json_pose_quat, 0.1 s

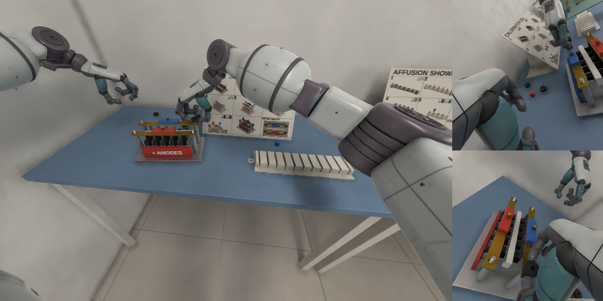R 708 342 113, 0 0 -100, -18 98 0, 16, tips 24 33 133, 27 84 135, 9 55 88. L 689 672 153, 11 -10 -99, -70 70 -14, 18, tips 25 -32 134, 25 -85 135, 9 -55 92. Camera 256 31 420, 71 28 -65, 37 -93 0
{"right": {"position": [0.708, 0.342, 0.113], "rotation": [0.000, -0.089, 0.996, -0.001], "gripper": 0.016, "thumb": [0.024, 0.033, 0.133], "index": [0.027, 0.084, 0.135], "middle": [0.009, 0.055, 0.088]}, "left": {"position": [0.689, 0.672, 0.153], "rotation": [0.031, -0.382, 0.921, -0.065], "gripper": 0.018, "thumb": [0.025, -0.032, 0.134], "index": [0.025, -0.085, 0.135], "middle": [0.009, -0.055, 0.092]}}

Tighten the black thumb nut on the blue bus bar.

{"right": {"position": [0.709, 0.342, 0.113], "rotation": [0.001, -0.089, 0.996, -0.002], "gripper": 0.013, "thumb": [0.010, 0.036, 0.133], "index": [0.040, 0.080, 0.135]}, "left": {"index": [0.025, -0.086, 0.135], "middle": [0.009, -0.055, 0.093]}}
